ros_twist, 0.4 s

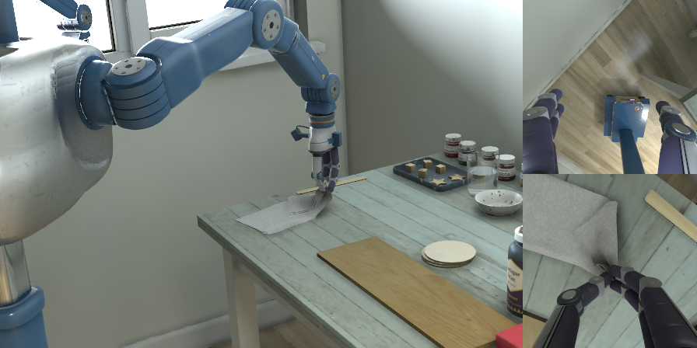R 634 -394 63, -1 1 -100, 97 -23 -1, 0, tips 0 -6 147, 12 6 148, -12 6 148. L 659 225 229, 0 0 -100, 0 -100 0, 126, tips 0 75 145, 12 -74 147, -12 -74 147. Camera -1117 -874 759, 88 32 -34, 31 -95 -8

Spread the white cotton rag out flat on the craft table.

right_twist: {linear: {x: 0.024, y: -0.026, z: -0.085}, angular: {x: 0.00, y: 0.01, z: -0.01}}
right_gripper: {position: 0.000}
right_thumb: {thumb_x: 0.000, thumb_y: 0.000, thumb_z: 0.000}
right_index: {index_x: 0.000, index_y: 0.000, index_z: 0.000}
right_middle: {middle_x: 0.000, middle_y: 0.000, middle_z: 0.000}
left_twist: {linear: {x: 0.000, y: 0.000, z: 0.000}, angular: {x: 0.00, y: 0.00, z: 0.00}}
left_gripper: {position: 0.126}
left_thumb: {thumb_x: 0.000, thumb_y: 0.000, thumb_z: 0.000}
left_index: {index_x: 0.000, index_y: 0.000, index_z: 0.000}
left_middle: {middle_x: 0.000, middle_y: 0.000, middle_z: 0.000}
